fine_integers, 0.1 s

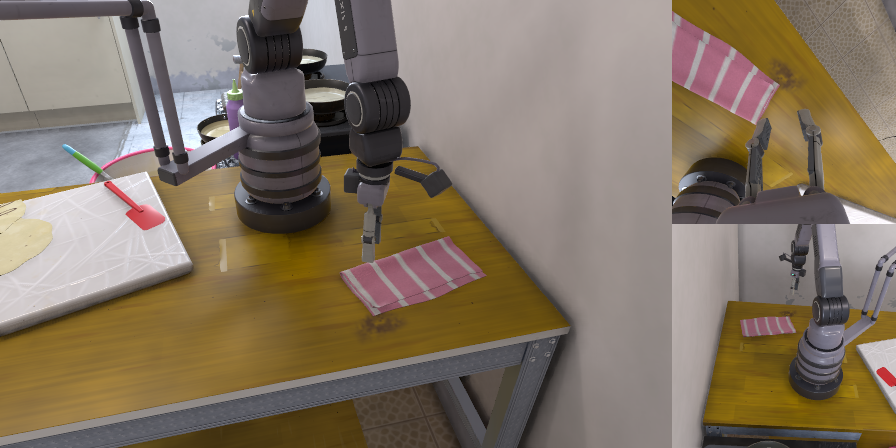R 318 -193 154, 0 0 -100, 30 -96 0, 33. Camera 557 -656 549, -44 69 -57, 84 54 -1
31751,-19287,15363,31041,4686,54,3341

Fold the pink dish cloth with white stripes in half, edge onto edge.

done
